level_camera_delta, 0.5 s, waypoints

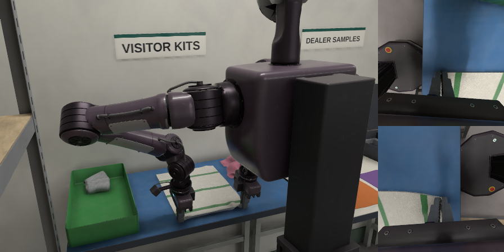R 185 610 966, -6 98 17, 31 18 -93, 4. L -46 609 889, -5 98 17, -31 -18 93, 3. Base. Camera 628, -1 30 95, 100 3 0

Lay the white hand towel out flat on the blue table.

R501504497499500499512 L501503497499500500515 B500500500
